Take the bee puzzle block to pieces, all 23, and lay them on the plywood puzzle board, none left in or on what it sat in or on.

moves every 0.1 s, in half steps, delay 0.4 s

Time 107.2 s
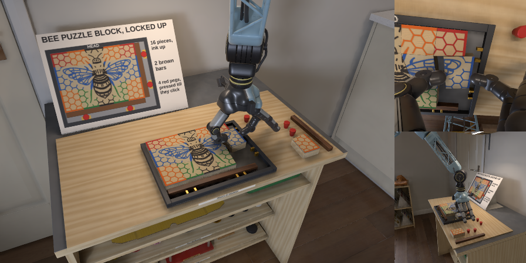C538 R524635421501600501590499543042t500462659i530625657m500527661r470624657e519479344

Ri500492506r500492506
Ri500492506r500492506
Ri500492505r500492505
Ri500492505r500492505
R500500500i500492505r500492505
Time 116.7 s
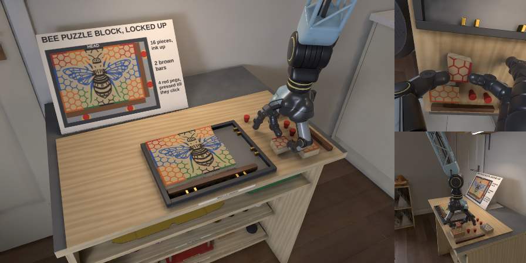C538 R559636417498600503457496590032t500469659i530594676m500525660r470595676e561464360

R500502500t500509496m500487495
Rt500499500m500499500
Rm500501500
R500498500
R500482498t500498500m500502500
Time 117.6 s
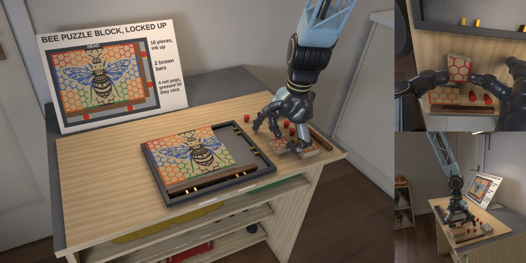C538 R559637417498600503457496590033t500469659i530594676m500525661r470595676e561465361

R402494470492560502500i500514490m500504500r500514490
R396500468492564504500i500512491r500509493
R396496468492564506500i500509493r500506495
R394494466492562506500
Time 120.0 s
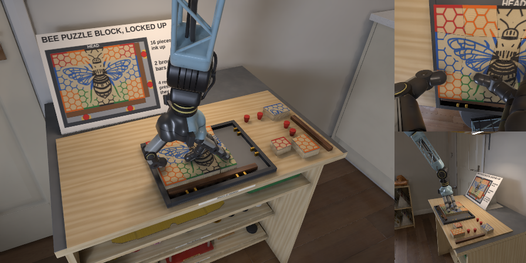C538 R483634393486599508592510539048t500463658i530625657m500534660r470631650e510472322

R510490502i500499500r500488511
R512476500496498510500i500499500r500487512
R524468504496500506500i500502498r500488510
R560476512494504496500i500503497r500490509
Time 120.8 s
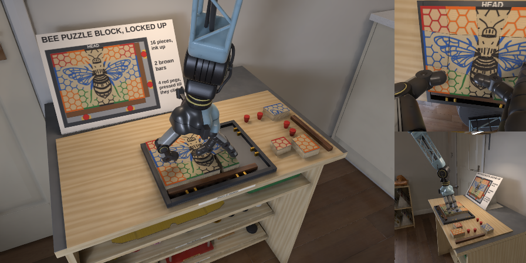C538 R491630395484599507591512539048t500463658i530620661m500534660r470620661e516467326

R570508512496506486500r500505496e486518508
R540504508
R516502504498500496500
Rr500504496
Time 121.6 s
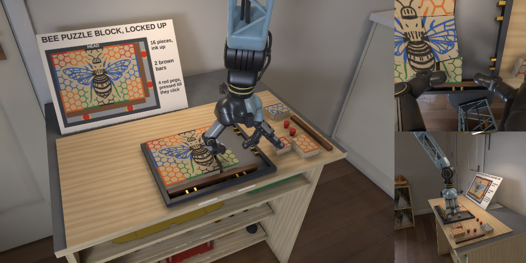C538 R521630401500600501595500531048t500463658i530625657m500535660r470622659e516470330

R476488494500498504500
R450484488502496508500
R428488482504494510500
R408496480506494512500
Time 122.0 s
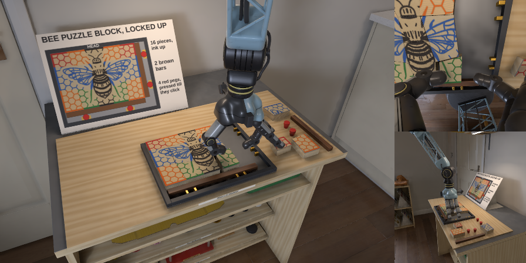C538 R521630401501600501595499531048t500463658i530625657m500535660r470622660e516470329

R404500482506494514500
R406500484506494516500
R410500482504494516500
R420502482504494514500
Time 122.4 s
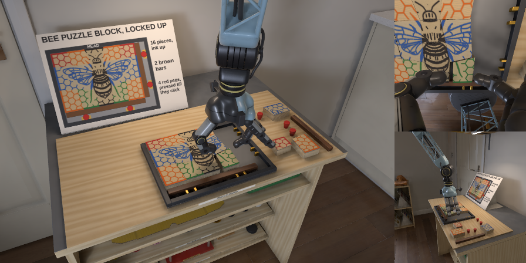C538 R512628399497600502594503533048t500463658i530625657m500535660r470622660e516468326

R438508484504496512500
R462518490e496508508
R482528496e492516514
R494532498500500502500e494520518
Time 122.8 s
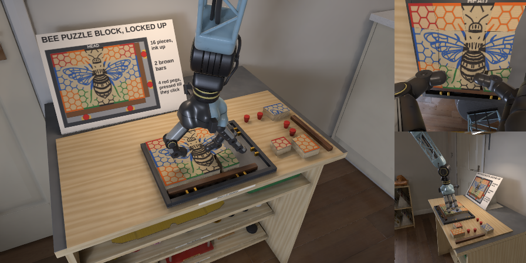C538 R493628395487599505592510537048t500463658i530625657m500535660r470622660e516467324

R502534498r500502498
R508532500
R514526504r500500501
R522518508r500498502
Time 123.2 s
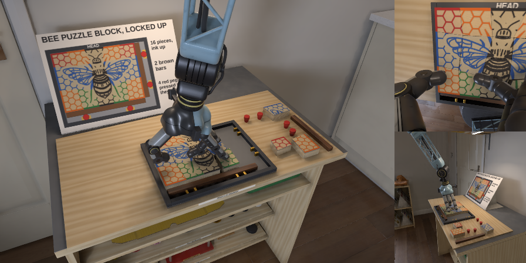C538 R484631393482598507591514539048t500463658i530625657m500535660r470624658e514469325

R526514508r500496503
R528512510r500493506
R526514510r500490510
R522512508r500491508
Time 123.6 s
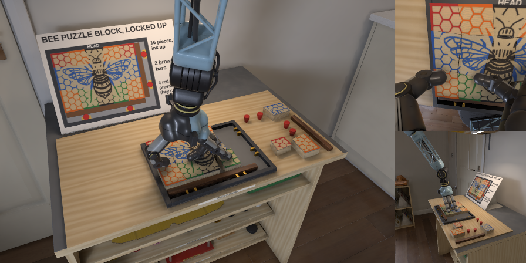C538 R485634393487599508592509539048t500463658i530625657m500534660r470630651e510472322

R514500506r500490509
R512484504r500490509
R518474504496500510500
R544472508494502504500r500492507
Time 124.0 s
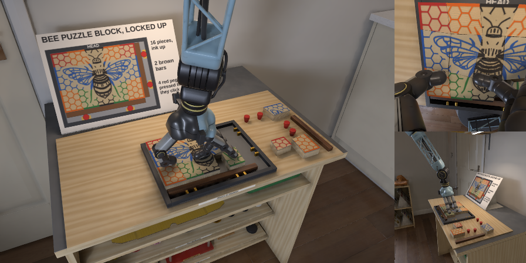C538 R489634395487599509592508539048t500463658i530625657m500534660r470629652e512471324

R578482512494504494500r500496504
R604496518492504486500r500502499
R614502522492504482500r500504497
R606502520492504482500e488516510
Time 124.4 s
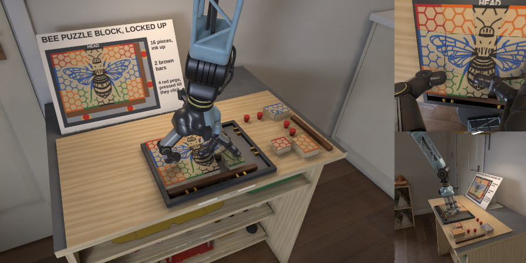C538 R492631396485599507591511539048t500463658i530625657m500534660r470624657e516468326

R588498516494504484500e486516504
R558498508496504488500r500501499e488512500
R528500504e492506500
R508500500500500496500e494504498
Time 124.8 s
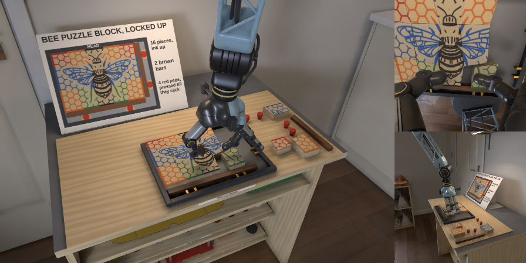C538 R510629399492600503593506536048t500463658i530625657m500535660r470623658e519467329

Rr500502498
hold
R498502500
R490518496
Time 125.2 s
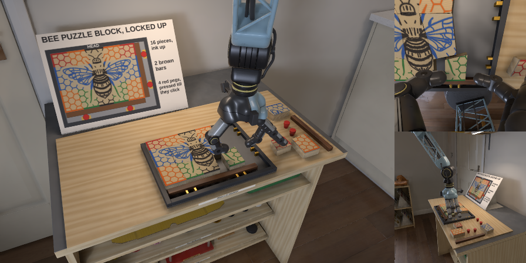C538 R523629401500600500594500534048t500463658i530625657m500535660r470623658e518469330

R482534492
R486536494
R494526500
hold
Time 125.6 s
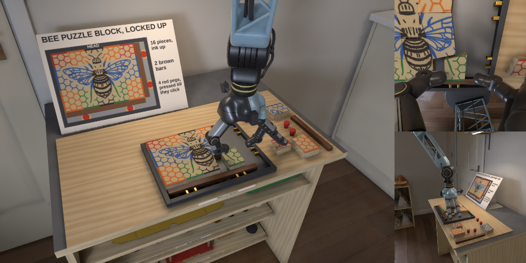C538 R523629401501600501594499534048t500463658i530625657m500535660r470623659e517469330

hold
hold
hold
hold
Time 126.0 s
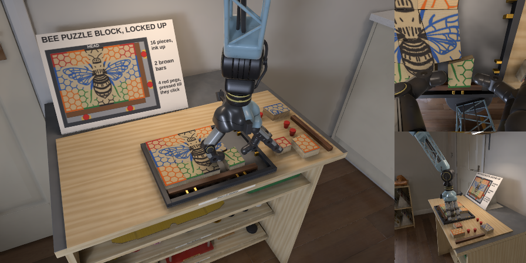C538 R521635400501600501594499534048t500463658i530625657m500535660r470623659e515473332

R500502500
R500504500
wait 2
Rt500503500m500497500r500502498
Rt500504500m500495500
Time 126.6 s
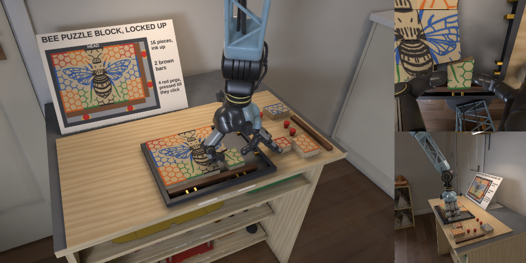C538 R521636400501600501594499534048t500463658i530625657m500535660r470623659e515473332

hold
Rm500495500
Rt500505500m500495500
Rt500503499m500496498
Rt500504499i500497502m500495498r500501499
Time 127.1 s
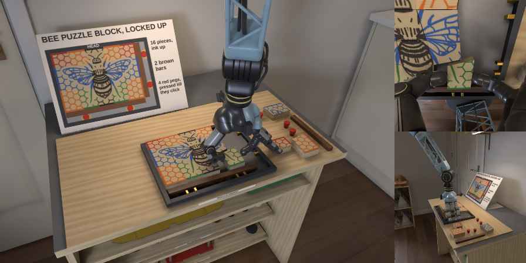C538 R521636400501600501594499534044t500465658i530625657m500532660r470622659e515473333

Ri500496503r500499500
Ri500495504
Ri500495504
Rr500503498
hold
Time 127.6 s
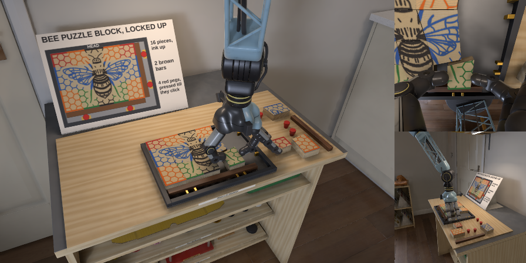C538 R521636400501600501594499534039t500467658i530623658m500529660r470621660e515473332

hold
R500500500
R500498500
hold
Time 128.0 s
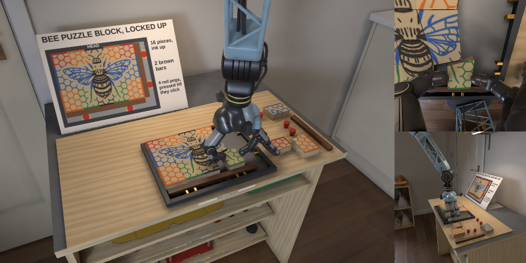C538 R521636400501600501594499534039t500467658i530618662m500529660r470618663e515473332

R500498500t500505498i500499501m500494498r500499501
R502496500i500498502m500493498
Rt500506498i500497502r500498501
Ri500496503m500491497r500498501
R500498500
R502490498t500507497i500497502m500489496r500494504
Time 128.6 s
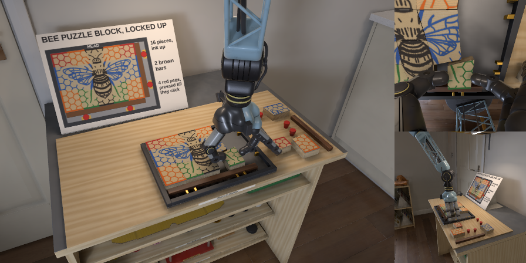C538 R521636400501600501594499534038t500468658i530617663m500529660r470620661e515473332

R502480496
R502466498t500508497i500497502m500487495r500493505
R500454502
R498446514t500509496i500497502m500486494r500496503
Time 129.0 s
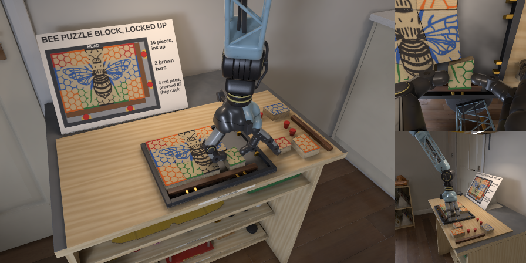C538 R521635400501600501594499534038t500468658i530614666m500529661r470618663e515473332

R494450528
R490470566t500510495i500497502m500484493r500497502
R486490602500502498500
R484502620t500511495i500497502m500483492r500497502e480564558
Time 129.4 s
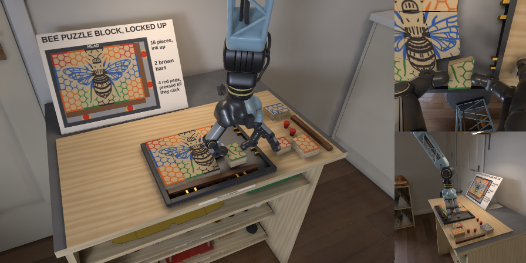C538 R521629400501600501594499534038t500468659i530610668m500529661r470611668e517469329

R482502620500502498500
R482498618t500512495i500497502m500481492r500497502
R484498622502502500500
R484500622502502500500t500513494i500497502m500480491r500498501
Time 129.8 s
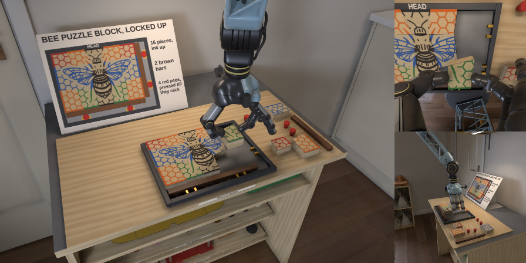C538 R519622412501600501594498534038t500468658i530608670m500529661r470608670e516470331

R484502618502502500500
R486514604502502500500t500514493i500498501m500478489r500498501
R492530584t500515493r500497501
R494550548
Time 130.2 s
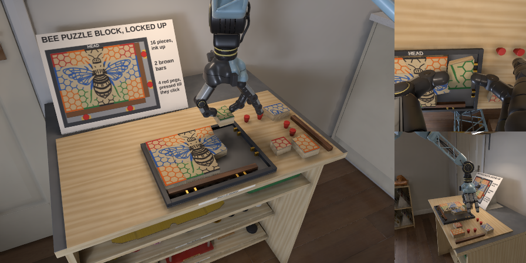C538 R515622436503600500595497533038t500468659i530605672m500529661r470605672e514484343

R496562518i500497501m500476488r500496502e494548520
R498558498e490534510
R500542496t500517492i500496502m500475487r500496502
R502520498i500496502r500496502
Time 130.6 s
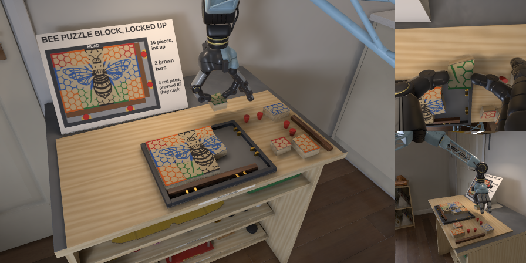C538 R513625457504600500595496531038t500468659i530602673m500529661r470602673e516499357

hold
R498500498502502500500
hold
hold
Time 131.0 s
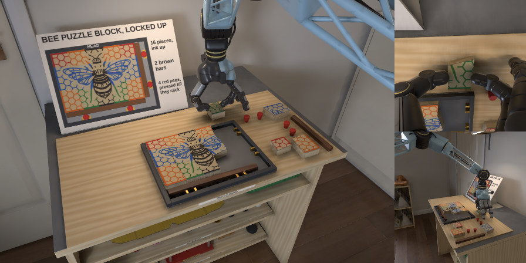C538 R512636459504600501595496531038t500468659i530599674m500529661r470598675e515507360

R500504500t500509496m500486494
Rt500499500m500499500
Rm500501500
R500500500
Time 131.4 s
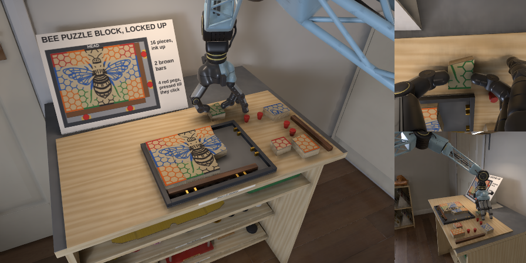C538 R512637459503600502595496530038t500468659i530596676m500529661r470595676e515507360

R498480498t500498500m500502500
R492460494t500498500m500502500
R478450468496498502500t500495500i500511494m500505500r500511494
R466462438494496504500t500495502i500517490m500505502r500517491
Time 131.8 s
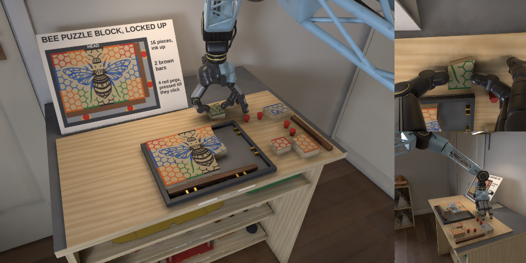C538 R512637459503600502595496530039t500468658i530596676m500530661r470595676e515507360

R452480416492496504500i500517490r500517490
R444494404490496504500i500516489m500502501r500516489
R440502400488496504500i500512491r500512490e474472450
R440500400490496506500i500509492r500510492
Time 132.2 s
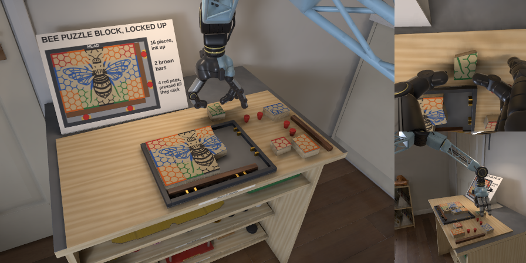C538 R509630455502600500595498531045t500465658i530601673m500533661r470600674e515502357

R442496396490496506500i500506495r500506495
R444494396488494506500
R444496394488494504500r500501499
R442498396488494504500
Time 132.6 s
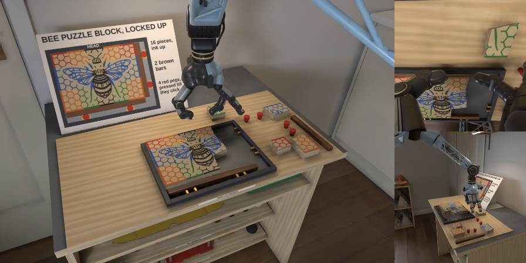C538 R498628436499600494594503534051t500462660i530620661m500536662r470620661e511493347

R440500394490496504500e484476450
R442500398490496506500e484480452
R448504412490496504500
R460508434492496504500
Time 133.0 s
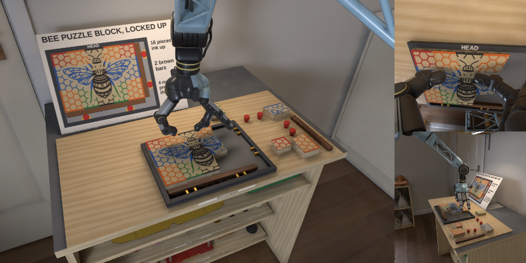C538 R487628415496599488593508537051t500462660i530625657m500536662r470624657e508486337

R480520464
R496524488
R506518502
R512506506
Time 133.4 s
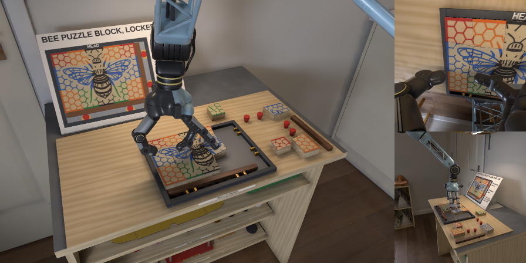C538 R476628395493598482591513539051t500462660i530625657m500536662r470624657e505482327

R512504504
R514504504i500497503
R514502504
R516500502i500496504
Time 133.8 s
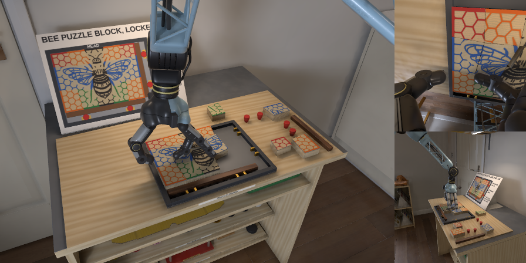C538 R475631393493598481591514539051t500462660i530627655m500536662r470624657e504483326

R516500504
R516502504i500498502
Ri500499500
hold
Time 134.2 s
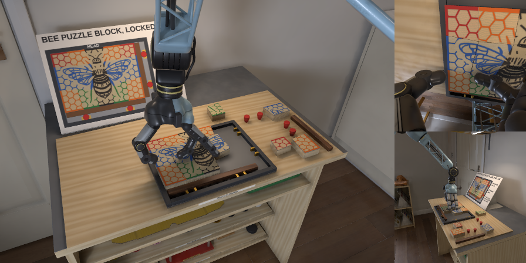C538 R477631393494598481591513539051t500462660i530626655m500536662r470624657e504482327

Ri500499501
R502504500
hold
R504504500
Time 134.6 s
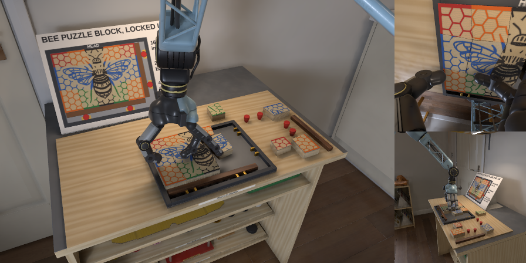C538 R480631394494598481591513540051t500462660i530625657m500536662r470624657e505482328

R510504502i500499500
R512502504
R510498504
R510492506498500502500
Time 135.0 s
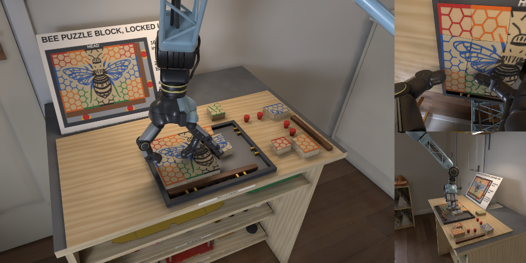C538 R480631394494598482591513540051t500462660i530625657m500536662r470624657e505482328

R518482510i500501498
R536480522504498500500i500502498
R562486536510496498500i500505496
R580498544514494496500i500505496
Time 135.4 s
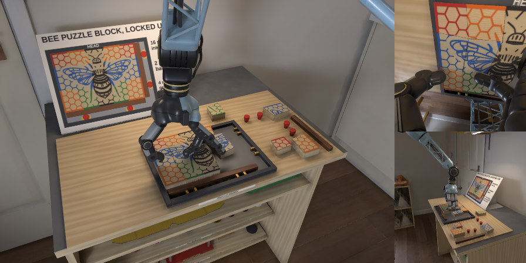C538 R481631394494598482591513540051t500462660i530622660m500536662r470624657e506481328

R590502548514494494500e516490514
R590504548516494494500i500504497e514494514
R588506550516494494500e516494518
R580508546514494494500e518496520
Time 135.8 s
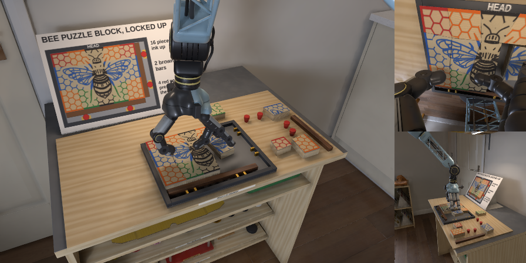C538 R490628399495599486590510542051t500462660i530620661m500536662r470624657e509478329

R562506540512494496500e514498516
R538504524508496498500e508500508
R516500512e502500502
R504500504502500498500e498500498
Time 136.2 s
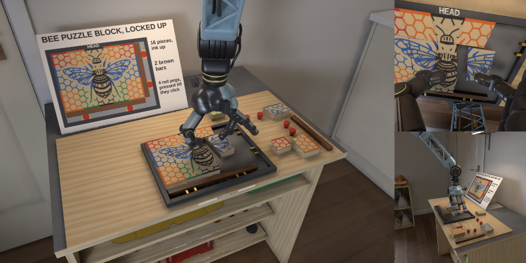C538 R508629410499600496588503547051t500462660i530624658m500536662r470624657e512476333

R500500500
hold
R500502500
R498518500500502500500
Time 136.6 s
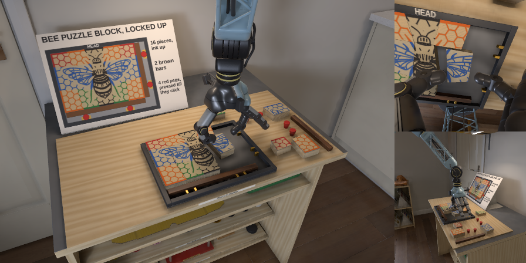C538 R515630414500600500587500549051t500462660i530624658m500536662r470624657e515476335

R498532498500504500500
R498534500
R500522500
R500510500
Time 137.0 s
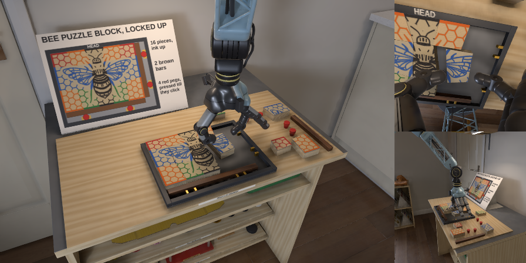C538 R515630414501600501587499549051t500462660i530624658m500536662r470624657e515476335

hold
hold
Rt500503498m500497498
Rt500505498m500495498
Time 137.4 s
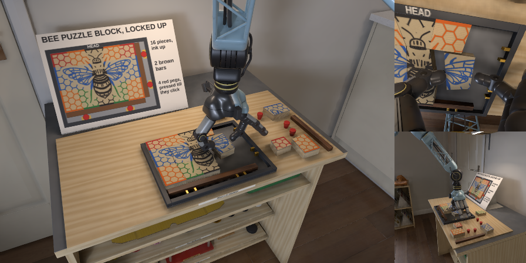C538 R515636414501600501588499547051t500462660i530624658m500536662r470624657e513480338

hold
Rm500496499
Rt500499500m500496498
Rt500500501i500499501m500494498r500497503
Rt500503499i500498502m500492498r500495504
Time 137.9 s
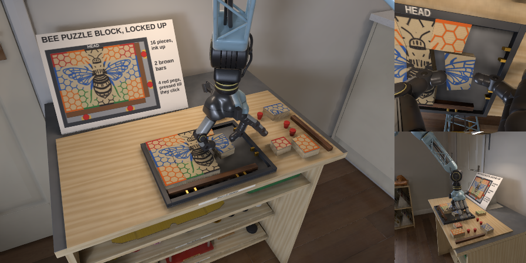C538 R515636414501600501588499547046t500464659i530624658m500534661r470624657e513480338

Ri500497502r500494505
Rt500504498
Rt500505498i500498501r500496503
Ri500495504m500492498r500496503
R500500500t500506498i500494504m500491498r500496503
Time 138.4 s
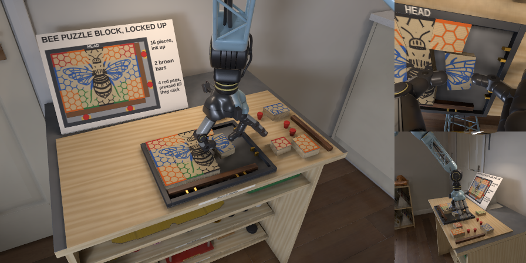C538 R515636414501600501588499547042t500465659i530623659m500530660r470622659e513480338

R500498500t500506497i500494504m500490497r500496503
R500496500t500507497i500496503
R500496500i500497502m500489496r500497502
R500496500
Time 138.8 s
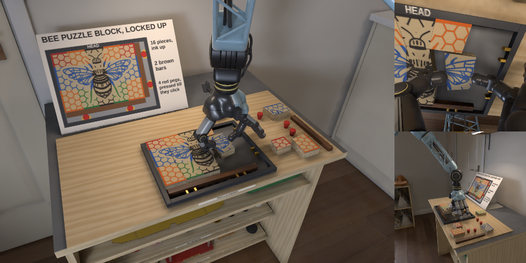C538 R515636414501600501588499547042t500465659i530619661m500530660r470616663e513480338

R502488500t500508496i500497502m500487495r500497502
R502478500t500509496i500497502m500486495r500497502
R500464500
R500456502t500510496i500497502m500484494r500497502
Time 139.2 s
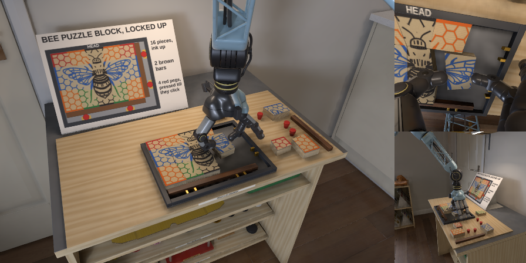C538 R515635414501600501588499547042t500465658i530613666m500530660r470613666e513479337

R506450508500492500500
R516452514500478500500t500511496i500497502m500482493r500496502
R536470526500452500500
R554488536500428498500t500512495i500497502m500481491r500497502
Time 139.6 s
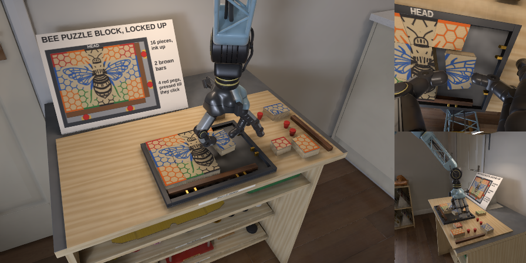C538 R515631414501600501588499547042t500465658i530609668m500530661r470610668e514477336

R568500542500414498500t500513495i500497502m500480491r500498502
R570502544500412500500
R572500546502410500500t500514494i500497502m500479490r500496502e576486556
R574498546502410500500i500497502m500478490r500498501e578488552
